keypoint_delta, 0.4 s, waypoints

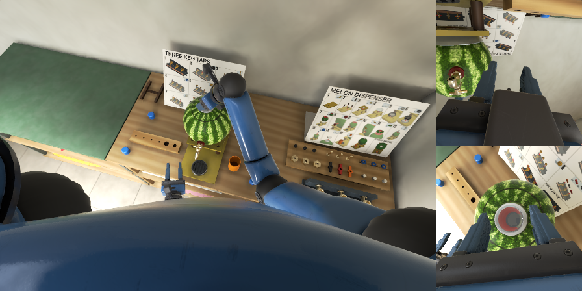R -45 623 461, -38 84 39, 71 -1 70, 64. L -194 832 267, -10 12 99, -99 -14 -8, 40. Base. Camera 962, 0 91 40, 100 0 0

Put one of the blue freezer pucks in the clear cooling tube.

R529473480514510488492501495 L500500500 B500500500
